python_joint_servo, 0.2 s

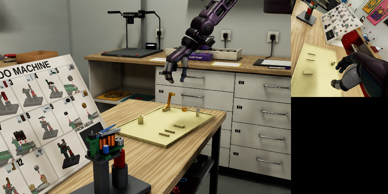R joints 80 108 -131 115 58 -7 10, 256 -403 159, 0 0 -100, 97 26 0, 26, tips 13 20 105, 20 59 105, 5 59 105, -8 34 56, -18 32 50. Torso joints 888. Base. Camera 435 683 402, -6 -96 -27, -100 7 0
arm.servo_j([1.397, 1.885, -2.288, 2.015, 1.004, -0.124, 0.172])
arm.gripper.move(0.026)
arm.move_thumb(0.013, 0.020, 0.105)
arm.move_index(0.020, 0.059, 0.105)
arm.move_middle(0.005, 0.059, 0.105)
arm.move_ring(-0.008, 0.034, 0.056)
arm.move_little(-0.018, 0.032, 0.050)
torso.move(0.888)
base.move(0.000, 0.000, 0.000)

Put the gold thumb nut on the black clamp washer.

arm.servo_j([1.502, 1.927, -2.440, 1.880, 0.990, -0.042, 0.240])
arm.move_index(0.019, 0.059, 0.105)
